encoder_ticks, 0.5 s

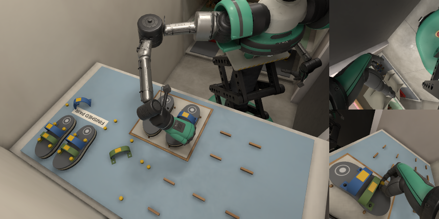R joints 73 105 -74 96 134 -73 -70, 353 -475 901, -14 9 -99, 57 82 -1, 1, tips 16 34 124, 17 57 125, 7 45 63, -10 43 57, -22 42 51. L joints -51 -2 4 135 -19 -101 42, 11 275 653, -77 -19 -61, -25 -78 57, 96, tips 15 12 123, 21 -106 124, 4 -106 125, -13 -107 122, -28 -104 102. Torso joints 207. Base. Camera 705 -572 1596, -58 5 -81, 23 97 -10
2878,3244,1201,3144,3573,1220,1255,1,16,34,124,17,57,125,7,45,63,-10,43,57,-22,42,51,1467,2022,2098,3590,1837,894,2531,96,15,12,123,21,-106,124,4,-106,125,-13,-107,122,-28,-104,102,207,0,0,2048

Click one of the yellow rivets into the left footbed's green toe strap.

2879,3244,1208,3145,3571,1213,1261,0,16,40,123,16,53,125,7,45,65,-11,42,57,-21,41,53,1467,2022,2098,3590,1838,894,2531,96,15,12,123,21,-106,124,4,-106,125,-13,-107,122,-28,-104,102,207,0,0,2048
